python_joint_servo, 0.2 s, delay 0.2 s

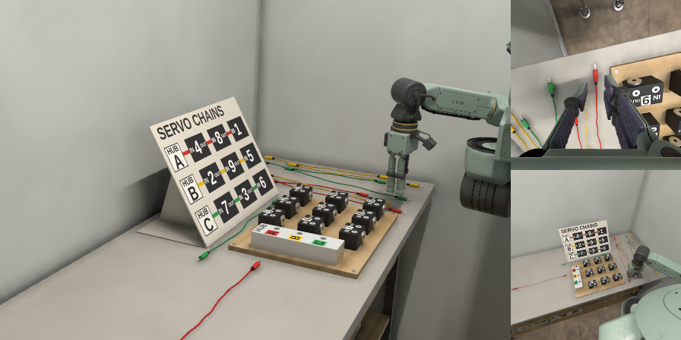R joints 104 103 -59 138 -58 100 -126, 458 -138 79, 0 0 -100, 22 97 0, 26. Torso joints 581. Base. Camera 175 1448 604, 38 -87 -30, -91 -41 3
arm.servo_j([1.811, 1.789, -1.033, 2.413, -1.017, 1.743, -2.204])
arm.gripper.move(0.026)
torso.move(0.581)
base.move(0.000, 0.000, 0.000)

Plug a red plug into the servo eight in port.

arm.servo_j([1.831, 1.758, -1.076, 2.442, -1.068, 1.730, -2.208])
arm.gripper.move(0.029)
